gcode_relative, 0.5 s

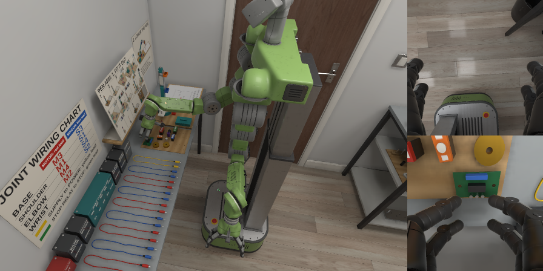R 618 -58 60, 29 -1 -96, 0 100 -1, 33, tips 19 -24 147, 18 25 146, -18 24 146, -18 -24 146. L 89 491 21, 3 34 -94, 100 -9 0, 126, tips 18 74 147, 18 -74 147, -18 -74 147, -18 74 147. Base. Camera 157 902 1082, 8 -70 -71, -99 -16 4

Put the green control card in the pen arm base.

T1 G91 G1 X4.8 Y2.0 Z-0.1 A0.1 B-0.3 C-0.1 S32.7
